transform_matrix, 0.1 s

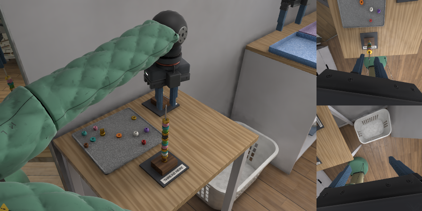R 594 -441 363, 0 0 -100, 0 -100 0, 110. L 576 143 268, 0 0 -100, -21 -98 0, 29. Base. Camera 106 528 712, 64 -49 -60, -60 -80 1
right matrix: 1.000 -0.001 -0.001 0.594 -0.001 -1.000 0.002 -0.441 -0.001 -0.002 -1.000 0.363; gripper: 0.110
left matrix: 0.978 -0.207 -0.003 0.576 -0.207 -0.978 0.001 0.143 -0.003 0.000 -1.000 0.268; gripper: 0.029
base: 0.000 0.000 0.000

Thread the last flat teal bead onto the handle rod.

right matrix: 1.000 -0.001 -0.001 0.594 -0.001 -1.000 0.003 -0.441 -0.001 -0.003 -1.000 0.363
left matrix: 0.978 -0.207 -0.001 0.585 -0.207 -0.978 0.000 0.148 -0.001 0.000 -1.000 0.284
